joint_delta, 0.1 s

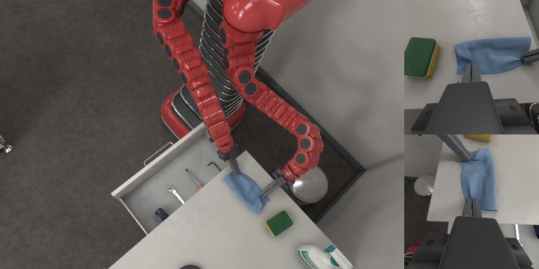R joints -25 32 -27 -6 20 -9 -21, 354 514 188, 2 67 -74, 100 -3 0, 2. L joints 67 14 22 19 80 -35 -59, 333 656 189, 67 -1 -74, 1 -100 3, 2. Torso joints 637. Camera 739 561 1395, -29 -21 -93, -75 66 9

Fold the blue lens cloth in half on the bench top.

R496499503500498499499515 L494504499494492499493540
